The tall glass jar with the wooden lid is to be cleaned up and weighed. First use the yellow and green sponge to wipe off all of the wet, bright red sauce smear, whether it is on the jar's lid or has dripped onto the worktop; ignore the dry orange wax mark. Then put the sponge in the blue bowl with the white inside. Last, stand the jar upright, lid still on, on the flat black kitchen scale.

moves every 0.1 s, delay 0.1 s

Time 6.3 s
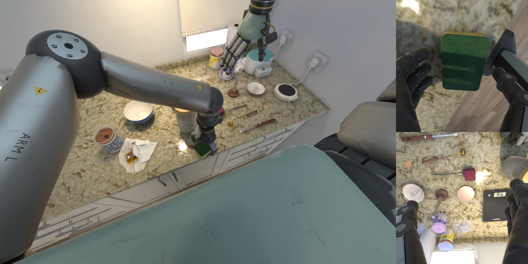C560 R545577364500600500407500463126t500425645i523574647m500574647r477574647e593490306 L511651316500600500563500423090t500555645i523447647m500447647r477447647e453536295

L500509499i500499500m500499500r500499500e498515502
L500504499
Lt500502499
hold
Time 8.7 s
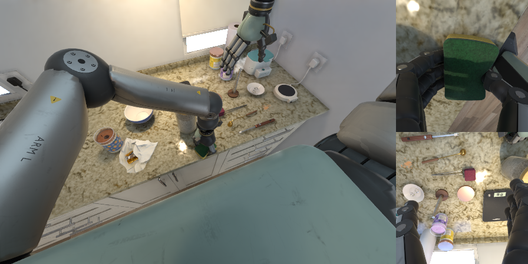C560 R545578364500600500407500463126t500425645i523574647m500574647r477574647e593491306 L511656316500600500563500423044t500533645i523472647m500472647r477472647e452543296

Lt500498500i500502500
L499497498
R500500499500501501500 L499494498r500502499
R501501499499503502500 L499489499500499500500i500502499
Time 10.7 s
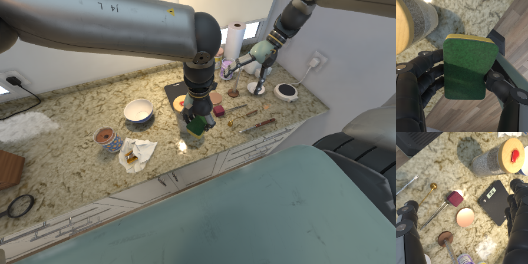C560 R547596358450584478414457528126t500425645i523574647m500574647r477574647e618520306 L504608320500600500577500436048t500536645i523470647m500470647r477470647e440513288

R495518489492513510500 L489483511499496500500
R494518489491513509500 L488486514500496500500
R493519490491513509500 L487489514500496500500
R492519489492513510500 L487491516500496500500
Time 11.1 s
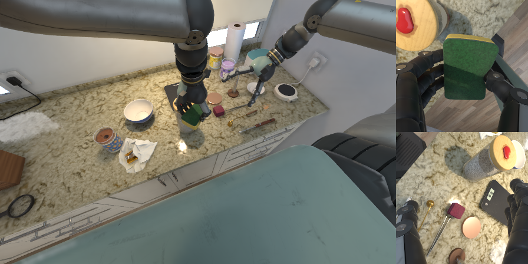C560 R544605353433571479431451553126t500425645i523574647m500574647r477574647e628537300 L498601327501600500581500442048t500536645i523470647m500470647r477470647e438509286

R491517487492513510500 L488493518500496501500
R491517488492513510500 L489495519500496501500e509498499
R492518489492513509500 L490497520501496500500e511496499
R490519489492513509500 L489499522501496500500e511499500
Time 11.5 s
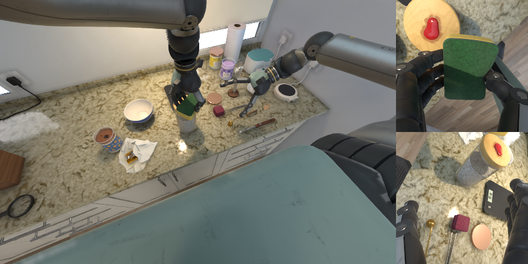C560 R541612350422560484448450569126t500425645i523574647m500574647r477574647e633548294 L494599334500600500584500446048t500536645i523470647m500470647r477470647e439508285

R488519490492513510500 L489501523501496500500
R487518489492513510500 L490502521500497500500
R487518488492513509500 L491501519500498500500
R487516488492513509500e504518482 L493500515501498500500
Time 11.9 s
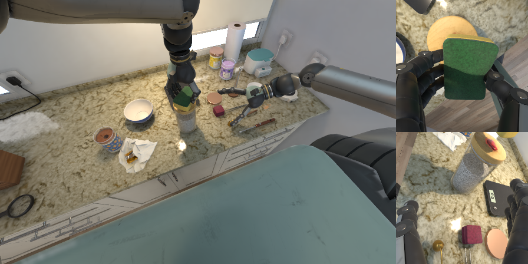C560 R535621345411545495472454585126t500425645i523574647m500574647r477574647e636561284 L490600346500600500587500451048t500536645i523470647m500470647r477470647e445509286

R487515488492513510500 L494500512
R486515489492513510500 L495500508
R485514490492513509500 L497500504500499500500
R484514490492514509500
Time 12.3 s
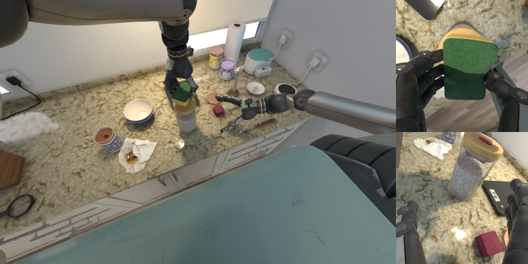C560 R529627342406534506493462592126t500425645i523574647m500574647r477574647e637568278 L488600350500600500588500452048t500536645i523470647m500470647r477470647e446510287

R484512491492514509500
R483512492492513510500
R483512494492513509500
R482511495492513509500
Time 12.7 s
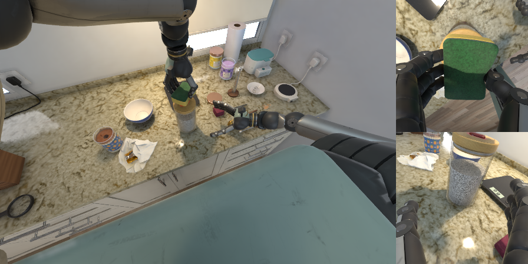C560 R521633340405521524519477595126t500425645i523574647m500574647r477574647e634585267 L488600350500600500588500453048t500536645i523470647m500470647r477470647e447511287

R482509496493512509500
R484506497493511508500
R486504497494510507500
R488503497495509506500
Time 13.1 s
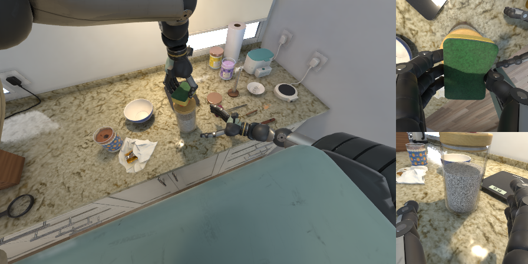C560 R514636339408513538537490592126t500425645i523574647m500574647r477574647e628598257 L488600351500600500588500453048t500536645i523470647m500470647r477470647e447511287

R490503498495508505500
R492502499496506504500
R493501499497504503500
R495500499498503502500
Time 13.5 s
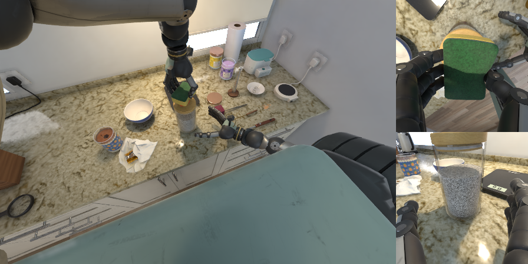C560 R511637339411510545545498589126t500425645i523574647m500574647r477574647e624603253 L488600351500600500588500453048t500536645i523470647m500470647r477470647e447511288

R497499499
R499499499500501501500
hold
hold
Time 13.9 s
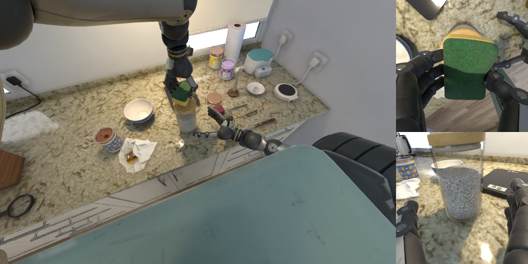C560 R510638339412508547547500588126t500425645i523574647m500574647r477574647e623606251 L488600351500600500588500453048t500536645i523470647m500470647r477470647e447511288

hold
hold
hold
R499499497
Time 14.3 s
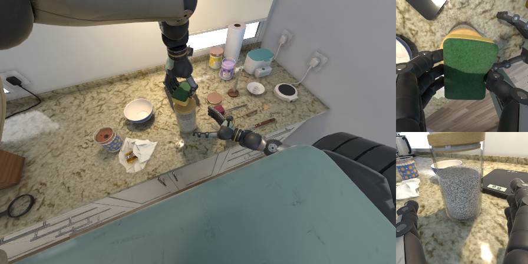C560 R510638339412508547547500588126t500425645i523574647m500574647r477574647e622606251 L488600351500600500588500453048t500536645i523470647m500470647r477470647e447511288

hold
hold
R499498499
hold
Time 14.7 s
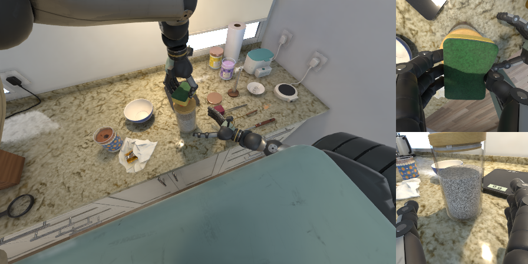C560 R510638339412508547547500588126t500425645i523574647m500574647r477574647e623606251 L488600351500600500588500453048t500536645i523470647m500470647r477470647e447511288

hold
R498500499
R496500500
R493500501
